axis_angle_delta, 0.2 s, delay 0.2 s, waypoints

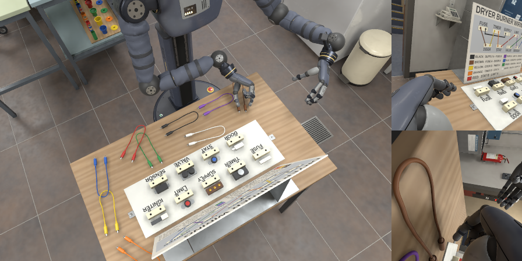R 425 59 31, 73 -37 -57, 45 89 0, 24, tips 15 16 125, 15 67 126, 6 44 75, -10 40 66, -21 39 60. L 539 236 140, -15 -79 -59, -96 25 -9, 96, tips 15 12 123, 21 -106 124, 4 -106 125, -13 -107 122, -28 -104 102. Camera 941 -442 1131, -42 20 -89, 51 86 -4

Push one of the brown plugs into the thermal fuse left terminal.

right position: 0.0 0.0 -0.4; gripper: 0.9; thumb: 0.0 1.3 -0.1; index: 0.1 -1.0 -0.2; middle: 0.0 0.0 -0.1; ring: 0.0 0.0 0.0; little: 0.0 0.0 0.0
left position: 0.0 0.0 0.0
